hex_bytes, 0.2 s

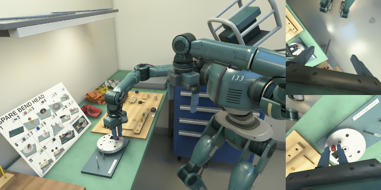R -147 594 791, 1 100 -1, -63 0 -78, 22. L 126 335 632, 0 100 0, 53 0 -85, 110. Base. Camera 662, -2 43 90, 100 4 0

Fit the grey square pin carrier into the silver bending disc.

7E577065C8008008009D5800800800800800800000800800800
